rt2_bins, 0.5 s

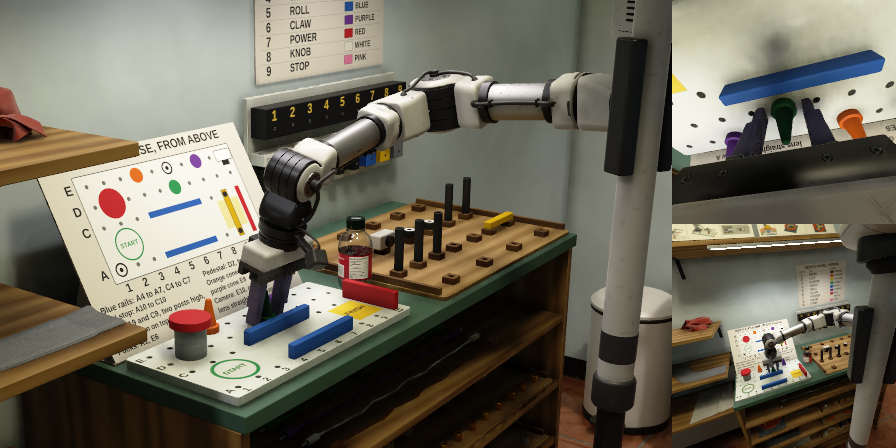R 481 512 29, 21 10 -97, -43 90 0, 43. Base. Camera -830 1109 568, 85 -46 -27, -48 -88 1

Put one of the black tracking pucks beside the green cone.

0 130 126 162 128 128 128 154 128 128 128
